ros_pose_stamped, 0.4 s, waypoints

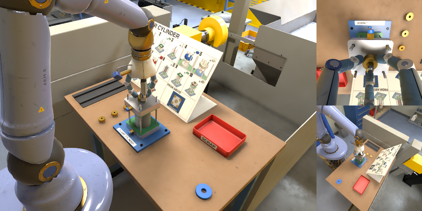R 432 59 166, 0 0 -100, 58 81 0, 29, tips 0 -21 146, 21 12 146, -19 12 146. Base. Camera 1 -407 646, 57 52 -64, 69 -72 3
pose: {position: {x: 0.4320, y: 0.0594, z: 0.1656}, orientation: {x: 0.307, y: 0.952, z: 0.000, w: 0.001}}
gripper: {position: 0.0293}
thumb: {thumb_x: 0.0000, thumb_y: -0.0211, thumb_z: 0.1461}
index: {index_x: 0.0209, index_y: 0.0122, index_z: 0.1456}
middle: {middle_x: -0.0195, middle_y: 0.0116, middle_z: 0.1455}
base: {forward: 0.0000, left: 0.0000, turn_left: 0.000}

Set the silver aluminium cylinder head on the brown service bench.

pose: {position: {x: 0.4323, y: 0.0594, z: 0.1639}, orientation: {x: 0.307, y: 0.952, z: 0.000, w: 0.000}}
gripper: {position: 0.0058}
thumb: {thumb_x: 0.0000, thumb_y: 0.0047, thumb_z: 0.1312}
index: {index_x: -0.0125, index_y: -0.0071, index_z: 0.1234}
middle: {middle_x: 0.0128, middle_y: -0.0073, middle_z: 0.1233}
base: {forward: 0.0001, left: -0.0001, turn_left: 0.000}
